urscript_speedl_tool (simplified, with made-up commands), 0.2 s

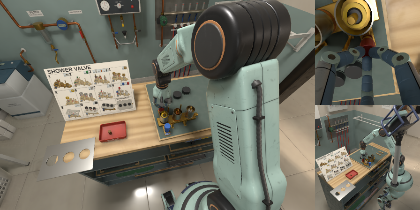R 22 573 455, 1 100 0, -85 0 53, 7, tips 0 -13 147, 9 6 146, -10 5 146. Base. Head -17 52. Camera 669, 0 78 62, 100 0 0

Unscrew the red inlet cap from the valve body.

speedl(in_tool([0.000, 0.000, -0.035, 0.00, 0.00, 0.00]), a=5)
rq_move(230)
set_thumb([0.000, 0.000, 0.000])
set_index([0.000, 0.000, 0.000])
set_middle([-0.002, 0.005, 0.000])
set_base([0.000, 0.000, 0.00])
set_head([0.00, 0.00])
